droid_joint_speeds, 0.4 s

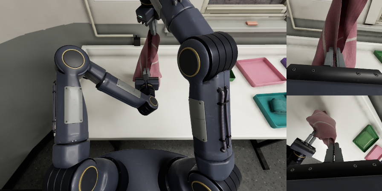R joints -37 50 -15 33 -21 100 -27, 585 -45 426, 19 -18 -97, 72 -64 26, 2. L joints -5 64 37 117 25 -94 -52, 544 -15 233, 99 1 -11, 1 -100 0, 5. Torso joints 596. Base. Head 0 56. Camera 45 0 747, 56 0 -83, 0 -100 0

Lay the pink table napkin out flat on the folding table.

[0.00, 0.00, 0.00, 0.00, 0.00, 0.00, 0.00, 1.00, 0.06, 0.05, -0.09, 0.09, -0.12, 0.01, 0.10, 0.93, 0.000, 0.000, 0.000, 0.000, 0.00, 0.00]
